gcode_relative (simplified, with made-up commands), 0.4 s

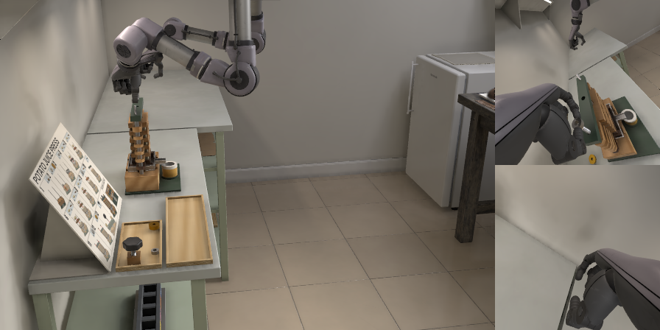R 459 -332 242, 0 1 -100, 99 15 0, 16, tips 16 25 108, 23 68 110, 5 43 74, -11 40 66, -27 38 59. L 359 201 296, 0 0 -100, -48 88 0, 6, tips 15 -31 108, 22 -59 109, 5 -45 63, -12 -43 56, -28 -41 51. Base. Camera -171 1816 757, 11 -92 -37, -99 -11 -2

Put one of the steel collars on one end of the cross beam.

T1 G91 G1 X-0.3 Y1.4 Z0.0 A0.0 B0.0 C0.0 S16.2
T2 G91 G1 X2.0 Y0.2 Z0.5 A0.0 B0.0 C0.0 S0.0
